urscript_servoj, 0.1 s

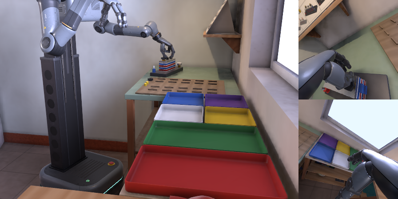R joints 11 18 -3 144 15 -115 20, 456 -249 1160, 0 0 -100, 100 0 0, 96, tips 17 -13 122, 29 106 123, 6 107 125, -18 107 121. L joints -36 33 10 123 10 -59 45, 357 495 925, 1 1 -100, -79 -61 -1, 15, tips 25 -45 117, 26 -76 125, 6 -76 124, -13 -40 66. Torso joints 786. Base. Camera 1201 -1291 1198, -46 84 -28, 88 48 0
servoj([0.1977, 0.3152, -0.0458, 2.5050, 0.2558, -2.0110, 0.3442]) # right
rq_move(0) # right
set_thumb([0.017, -0.013, 0.122]) # right
set_index([0.029, 0.106, 0.123]) # right
set_middle([0.006, 0.107, 0.125]) # right
set_ring([-0.018, 0.107, 0.121]) # right
servoj([-0.6358, 0.5764, 0.1696, 2.1501, 0.1740, -1.0242, 0.7928]) # left
rq_move(216) # left
set_thumb([0.025, -0.045, 0.117]) # left
set_index([0.026, -0.076, 0.125]) # left
set_middle([0.006, -0.076, 0.124]) # left
set_ring([-0.013, -0.040, 0.066]) # left
set_torso([0.786])
set_base([0.000, 0.000, 0.0000])

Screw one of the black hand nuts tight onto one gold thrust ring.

servoj([0.1991, 0.3140, -0.0513, 2.5097, 0.2520, -2.0137, 0.3484]) # right
servoj([-0.6744, 0.5636, 0.1771, 2.1675, 0.1747, -1.0176, 0.7880]) # left
rq_move(115) # left
set_thumb([0.023, -0.005, 0.124]) # left
set_index([0.027, -0.075, 0.125]) # left
